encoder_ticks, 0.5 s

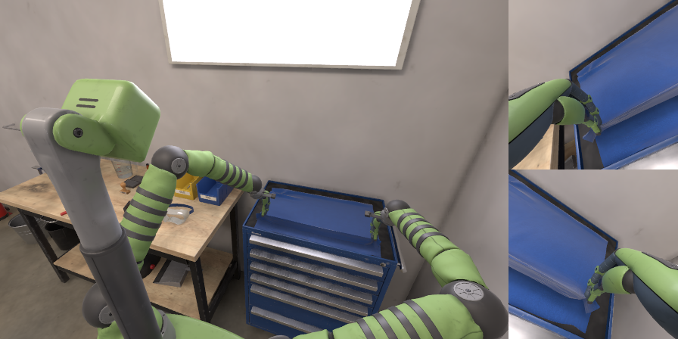R joints 65 50 71 88 -81 46 21, 704 -495 1022, 0 0 -100, 100 0 0, 0, tips 11 37 145, 21 42 142, 5 48 144. L joints -33 44 -13 94 -58 25 69, 703 1 1022, 0 0 -100, -100 1 0, 0, tips 14 -35 146, 23 -46 142, 6 -49 143. Torso joints 523. Camera -174 -262 1761, 83 29 -48, 33 -94 -1
2784,2619,2853,3052,1130,2567,2286,0,11,37,145,21,42,142,5,48,144,1673,2551,1901,3117,1386,2337,2832,0,14,-35,146,23,-46,142,6,-49,143,523

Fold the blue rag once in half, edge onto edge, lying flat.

2787,2620,2868,3048,1110,2551,2301,0,17,69,139,18,29,135,5,36,139,1651,2547,1874,3113,1359,2321,2861,0,17,-65,141,19,-32,136,6,-40,139,523
